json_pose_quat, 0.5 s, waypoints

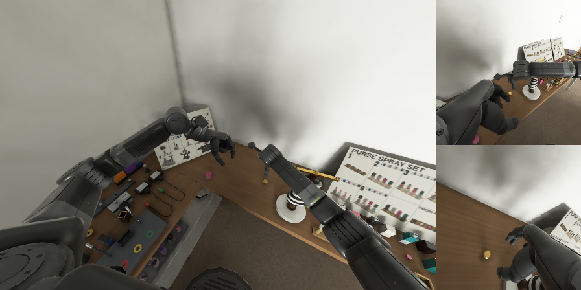R 596 -117 900, -1 -1 -100, 82 -57 0, 59, tips 15 11 125, 23 85 126, 6 85 125, -10 40 66, -21 39 59. L 434 84 1106, -28 -47 -84, -86 52 0, 23, tips 15 -21 125, 15 -73 126, 6 -43 74, -10 -40 66, -21 -39 60. Base. Head 15 42. Camera 74 23 1496, 72 19 -66, 26 -97 0
{"right": {"position": [0.596, -0.117, 0.900], "rotation": [0.001, 0.886, 0.464, -0.004], "gripper": 0.059, "thumb": [0.015, 0.011, 0.125], "index": [0.023, 0.085, 0.126], "middle": [0.006, 0.085, 0.125], "ring": [-0.010, 0.040, 0.066], "little": [-0.021, 0.039, 0.059]}, "left": {"position": [0.434, 0.084, 1.106], "rotation": [0.248, 0.471, -0.835, 0.140], "gripper": 0.023, "thumb": [0.015, -0.021, 0.125], "index": [0.015, -0.073, 0.126], "middle": [0.006, -0.043, 0.074], "ring": [-0.010, -0.040, 0.066], "little": [-0.021, -0.039, 0.060]}, "base": [0.000, 0.000, 0.000], "head": [0.264, 0.724]}

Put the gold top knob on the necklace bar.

{"right": {"position": [0.597, -0.120, 0.831], "rotation": [0.001, 0.886, 0.464, -0.002], "gripper": 0.036, "thumb": [0.015, 0.020, 0.125], "index": [0.023, 0.074, 0.126], "middle": [0.006, 0.073, 0.125], "ring": [-0.010, 0.040, 0.067], "little": [-0.021, 0.038, 0.059]}, "left": {"rotation": [0.247, 0.471, -0.835, 0.140], "thumb": [0.015, -0.020, 0.125], "index": [0.015, -0.072, 0.126]}, "head": [0.266, 0.724]}
